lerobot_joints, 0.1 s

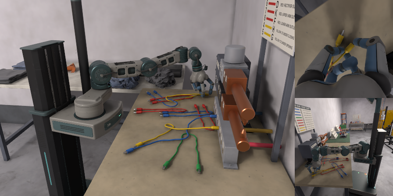R joints -98 59 82 4 18 81 84, 530 510 24, 20 10 -97, 46 -89 0, 4, tips 0 -10 158, 49 0 158, 0 13 157, 23 0 98. Torso joints 557. Base. Camera 758 -962 601, -35 86 -38, 93 36 -2
{"j1.pos": -97.6, "j2.pos": 59.2, "j3.pos": 82.0, "j4.pos": 3.8, "j5.pos": 17.5, "j6.pos": 81.1, "j7.pos": 83.7, "grip.pos": 2, "thumb_x.pos": 0.0, "thumb_y.pos": -9.9, "thumb_z.pos": 157.7, "index_x.pos": 49.5, "index_y.pos": 0.0, "index_z.pos": 157.7, "middle_x.pos": 0.0, "middle_y.pos": 12.8, "middle_z.pos": 156.8, "ring_x.pos": 23.4, "ring_y.pos": 0.0, "ring_z.pos": 98.3, "t1.pos": 557.4, "forward.pos": 0.0, "left.pos": 0.0, "turn_left.pos": 0.0}

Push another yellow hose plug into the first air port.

{"j1.pos": -98.8, "j2.pos": 60.8, "j3.pos": 82.9, "j4.pos": 1.9, "j5.pos": 16.8, "j6.pos": 81.1, "j7.pos": 84.1, "grip.pos": 0, "thumb_x.pos": 0.0, "thumb_y.pos": -6.5, "thumb_z.pos": 156.1, "index_x.pos": 49.4, "index_y.pos": 0.0, "index_z.pos": 157.7, "middle_x.pos": 0.0, "middle_y.pos": 9.2, "middle_z.pos": 155.1, "ring_x.pos": 23.5, "ring_y.pos": 0.0, "ring_z.pos": 99.0, "t1.pos": 557.3, "forward.pos": 0.1, "left.pos": 0.0, "turn_left.pos": 0.0}
